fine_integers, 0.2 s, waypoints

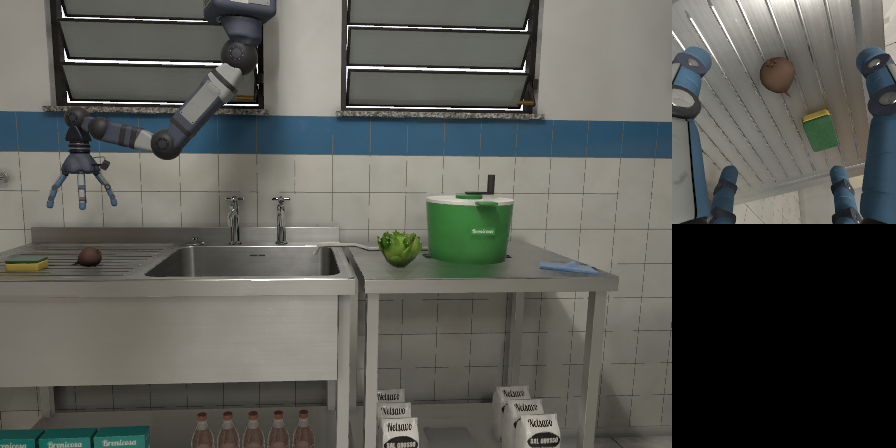R 199 436 1092, 0 0 -100, 0 100 0, 150, tips 0 -86 147, 86 0 147, 0 86 147, -86 0 147. Base. Camera -1450 405 1229, 88 -45 -13, -45 -89 1
19869,43642,109249,-3,31410,-1,15010,0,-8581,14668,8563,-11,14674,2,8562,14675,-8563,-11,14674,0,0,0

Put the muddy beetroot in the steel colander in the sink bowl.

19812,43691,109258,-4,31422,9,15010,0,-8580,14669,8560,-12,14675,2,8560,14675,-8560,-12,14675,1283,-670,123
